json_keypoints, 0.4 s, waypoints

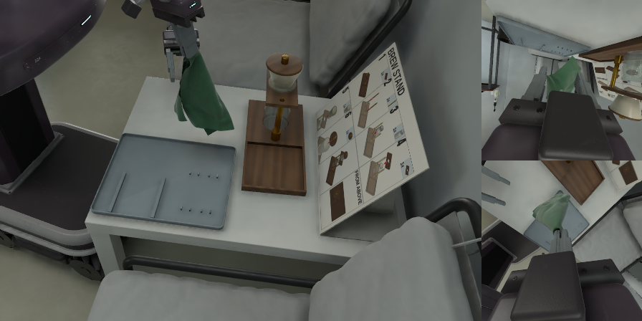R 417 42 332, 22 6 -97, 91 -36 18, 2. L 326 203 126, 44 -75 -50, 86 51 0, 56. Base. Camera 743 -652 844, -18 65 -74, 94 34 6
{"right": {"points": [390.4, 34.4, 448.6, 406.8, 45.9, 329.8, 426.8, 37.9, 333.8]}, "left": {"points": [273.3, 292.9, 186.2, 359.0, 222.8, 126.4, 293.4, 184.0, 126.4]}, "base": [0.0, 0.0, 0.000]}

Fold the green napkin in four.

{"right": {"points": [398.6, 33.4, 454.9, 416.8, 46.8, 336.6, 432.3, 34.4, 339.3]}, "left": {"points": [273.2, 293.0, 186.2, 358.8, 222.7, 126.5, 293.2, 184.1, 126.5]}}
